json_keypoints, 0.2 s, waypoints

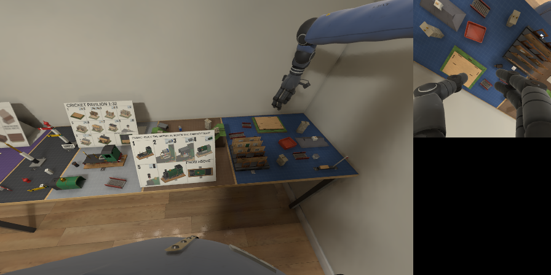R 913 -283 281, 0 0 -100, -74 67 0, 58, tips 0 -42 177, 15 38 178, -15 39 178. Base. Camera 136 10 749, 66 14 -74, 20 -98 0
{"arm": {"points": [913.6, -283.7, 401.5, 942.4, -309.6, 281.4, 884.5, -257.1, 281.6], "thumb": [0.0, -42.1, 176.6], "index": [15.2, 38.5, 177.9], "middle": [-15.2, 38.5, 177.9]}, "base": [0.0, 0.0, 0.000]}

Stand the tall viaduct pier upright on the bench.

{"arm": {"points": [929.6, -331.1, 379.6, 961.3, -352.3, 259.9, 900.0, -310.6, 259.3], "thumb": [0.0, -38.1, 176.6], "index": [15.2, 35.5, 177.9], "middle": [-15.2, 35.5, 177.9]}}
